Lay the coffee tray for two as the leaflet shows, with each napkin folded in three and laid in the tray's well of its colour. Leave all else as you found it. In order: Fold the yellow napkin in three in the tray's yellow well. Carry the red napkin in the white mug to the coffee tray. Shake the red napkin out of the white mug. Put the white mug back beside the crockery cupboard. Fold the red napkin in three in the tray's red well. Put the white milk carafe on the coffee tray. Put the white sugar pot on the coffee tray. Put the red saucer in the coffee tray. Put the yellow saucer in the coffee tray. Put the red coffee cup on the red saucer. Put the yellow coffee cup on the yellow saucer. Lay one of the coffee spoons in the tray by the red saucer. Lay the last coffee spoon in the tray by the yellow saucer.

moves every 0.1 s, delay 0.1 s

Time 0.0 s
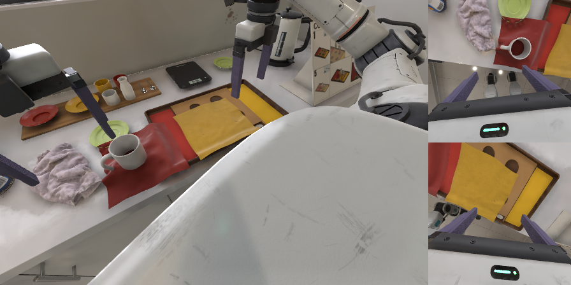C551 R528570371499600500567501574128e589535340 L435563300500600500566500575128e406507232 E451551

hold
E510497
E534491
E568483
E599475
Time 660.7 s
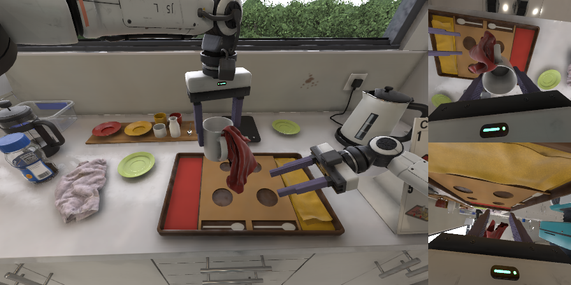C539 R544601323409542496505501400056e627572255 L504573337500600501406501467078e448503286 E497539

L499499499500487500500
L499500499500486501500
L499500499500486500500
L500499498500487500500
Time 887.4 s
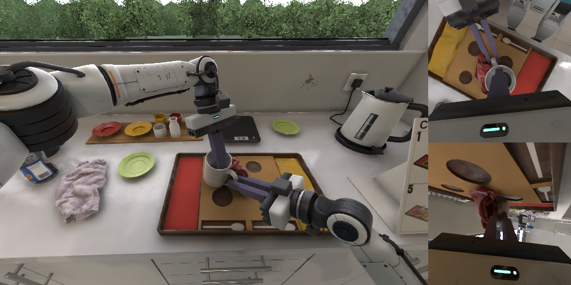C539 R515603327431538561434501425014e600610230 L508596331521594472419500442000e443528296 E497539

L505497494
L505497494
L505496494
hold
L505497495
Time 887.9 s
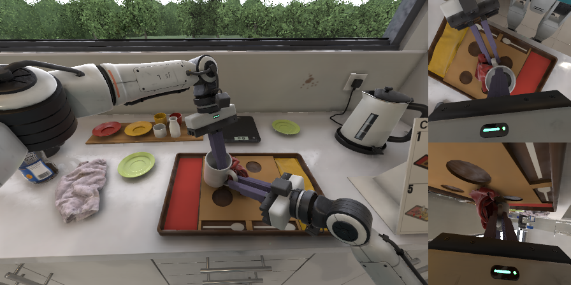C539 R515603327431537561434501425014e600610230 L508595331521594472419500442000e443527295 E497539

hold
hold
L505497494
L505496494
hold
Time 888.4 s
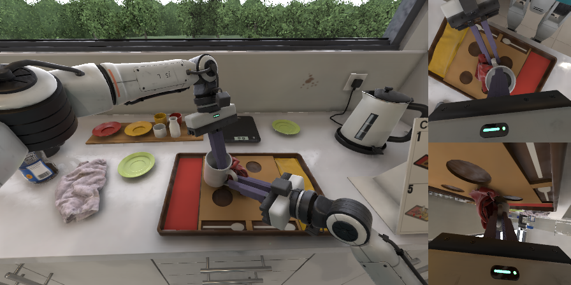C539 R514603327430537561434501425014e600610229 L508595331521594471419500442000e443527295 E497539

L506496495
L506496495
hold
hold
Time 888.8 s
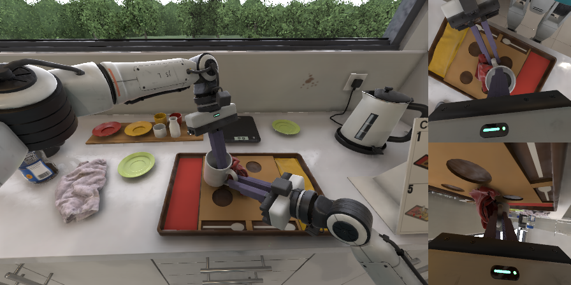C539 R515602327431537562434501425014e600610229 L508595331520594471419500442000e444527295 E497539

L505496494
L505495494
L506494494
L506494495
hold
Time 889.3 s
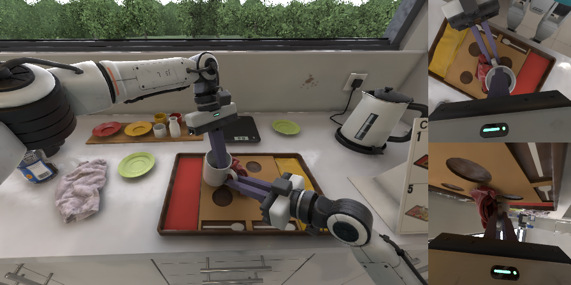C539 R515602327430536562434501425014e600610229 L508594331520594472419500442000e444527295 E497539

hold
L505495494
L505494494
L505493494
L505493495
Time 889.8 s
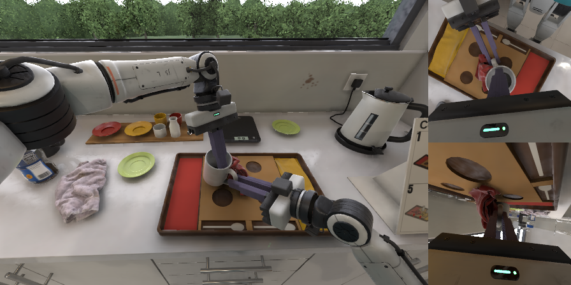C539 R514602327430536562434501425014e600610229 L508594331520594472419500442000e443526295 E497539

hold
hold
L506494494
L507493494
L507492493
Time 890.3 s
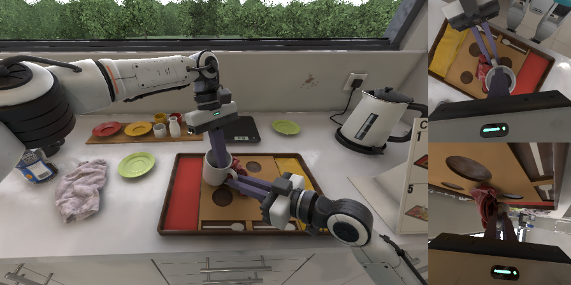C539 R514601327430535562434501425014e600610229 L508593331520594472419500442000e444526295 E497539

L507491493
L507492493
hold
hold
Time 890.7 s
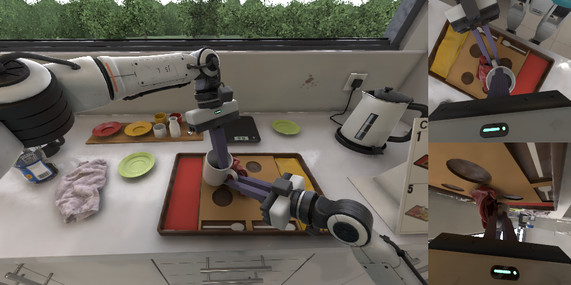C539 R515602327430536562434501425014e600610229 L509592330520594472419500442000e443525295 E497539

hold
L506496495
L507495494
hold
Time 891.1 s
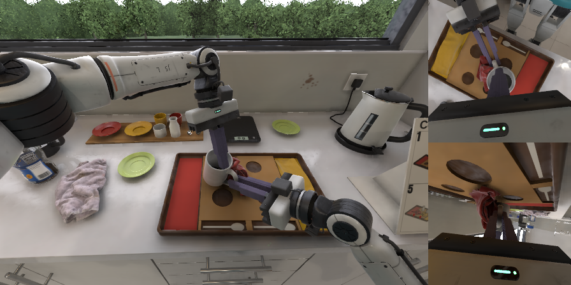C539 R515603327431537562434501425014e600610229 L509591330520594472419500442000e444525295 E497539

L507495493
hold
hold
hold
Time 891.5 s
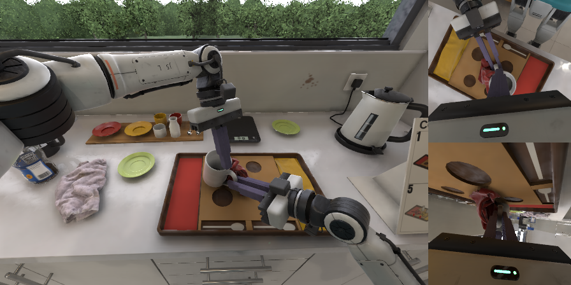C539 R513601327432539562433501426014e597608230 L510588328521593470418500443000e443522295 E497539

hold
hold
L500500500500499501500
L499500501502497502514
L499499502504495503507
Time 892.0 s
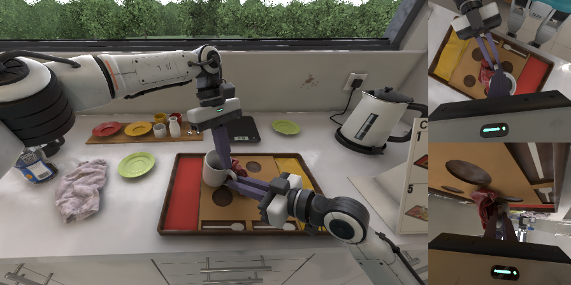C539 R514604327431539561433500425014e599610231 L511590328521593470419500441000e444524295 E497539

L498498503505493505509
L498498504506491506500
L499499504506491506504
L498499503506491506500
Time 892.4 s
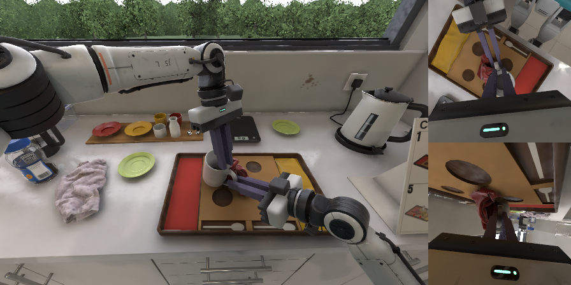C539 R514604327431539561433500425014e599610231 L510590330517597480426499432012e443519294 E497539

L498499503506491506504e502484495
L498498503506491506500
L498498503506491506504
L498498504506491506500
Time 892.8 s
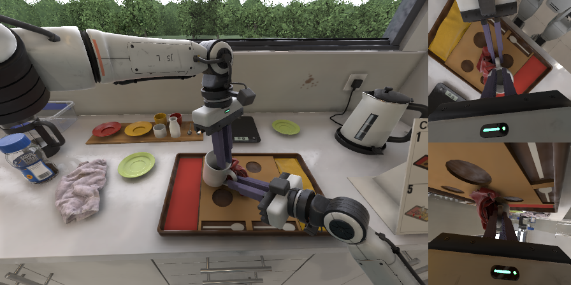C539 R514604327431539561433500425014e599610230 L509589332510599491436499423020e444513291 E497539

L498498504506491506504
L498498503506492506500
L498498502505492505500
L498499502504494504500
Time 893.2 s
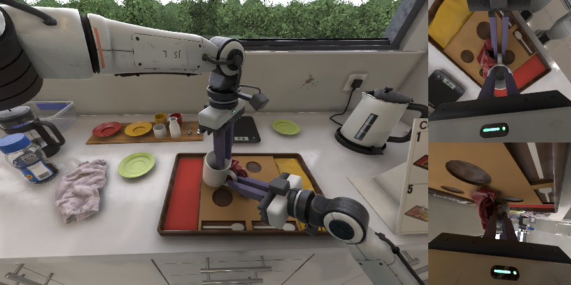C539 R514604327431539561433500425014e599610230 L508589333501600501447501415024e447509289 E497539

L499499501503497503500
hold
hold
hold
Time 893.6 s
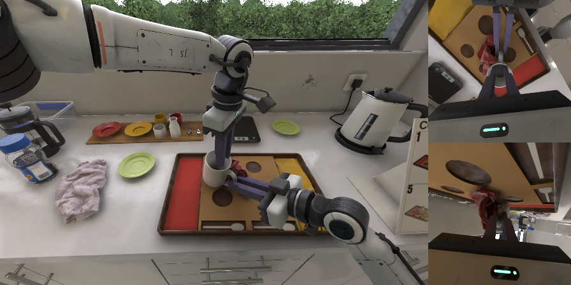C539 R514604327431539561433500425014e599610230 L508589334498600504451503413024e448508289 E497539

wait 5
L499500499500499499500
L497500497500499499510
L495500494499499498500
L494501491498499497518
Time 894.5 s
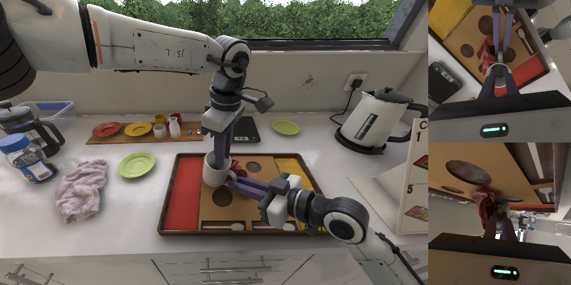C539 R514604327431539561433500425014e599610230 L507589333499600504452503412024e445507289 E497539

L494501491498499495500
L495501492497500494500
L497501495496500492500
L499503498494500489500
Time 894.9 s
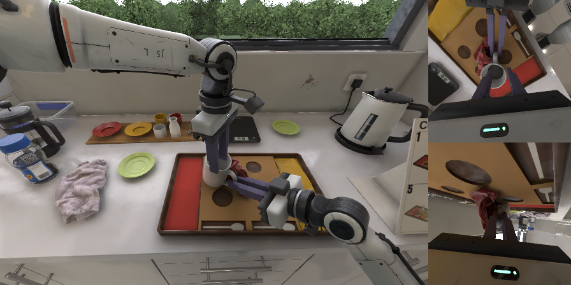C539 R514604327431539561434500425014e599610230 L505589329507600500453503412042e437508289 E497539

L499503500493500488500
L499503501494500488500
L500502500494501488500
L500502499494501489500
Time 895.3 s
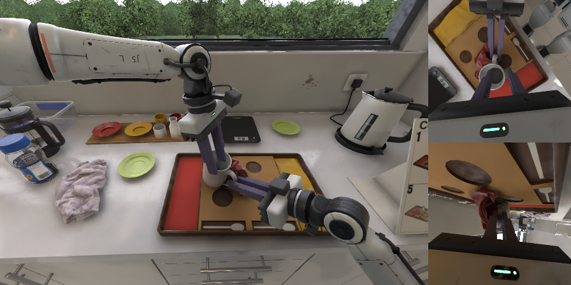C539 R514604327431539561433500425014e599610230 L505590329525596491453504412042e427515291 E497539

L500502500494500489500
L499502500494500488500
L499502500493501488500
L500502500493501489500
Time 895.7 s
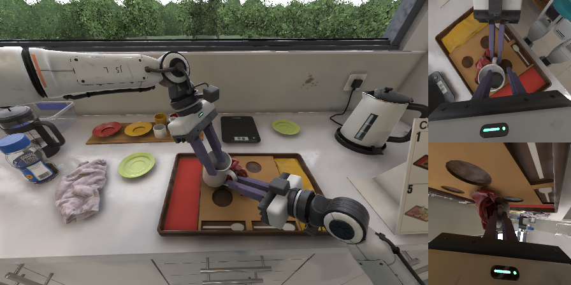C539 R514604327431539561433500425014e599610230 L504591329541589482453504412042e420523291 E497539

L501503500494500490500
L501505499496500491500
L502507499497500493500
L503509498498500496500
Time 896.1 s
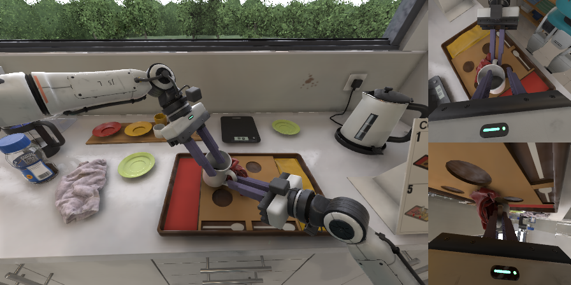C539 R514604327431539561433500425014e599610230 L505592329554581475453504412042e417530292 E497539

L503508499498500498500
L502506499499500498500
hold
hold
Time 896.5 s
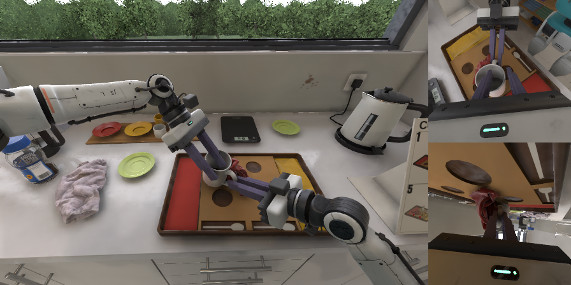C539 R514604327431539561433500425014e599610230 L506596328557578473453503412042e416533292 E497539

hold
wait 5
L501501499499500499500
L502503498
L502504498499500498500
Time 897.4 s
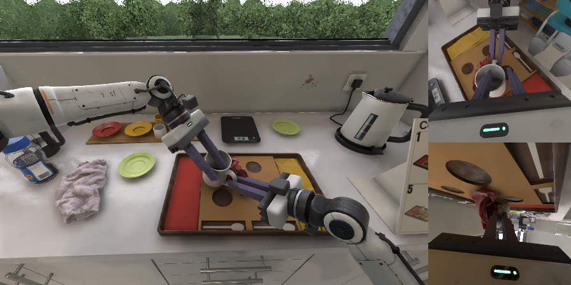C539 R514604327431539561433500425014e599610230 L506596328557577473453503412042e416534292 E497539

L502505498498501497500
L502504499498501497500
L502503499499500497500
hold
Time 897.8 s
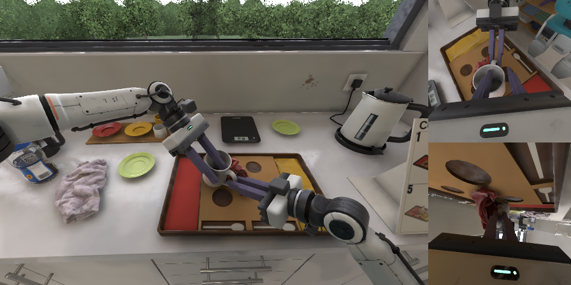C539 R514604327431539561433500425014e599610230 L507598328560574470453503412042e416537292 E497539

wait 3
L501500499
hold
L502500499
L502501499
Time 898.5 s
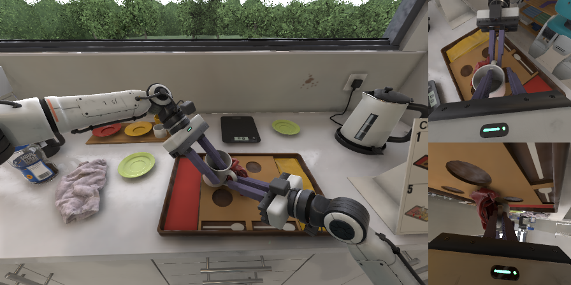C539 R514604327431539561433500425014e599610230 L507598327561574471453503412042e416537292 E497539

L503501498
hold
R500500500500500500500 L500500500
hold
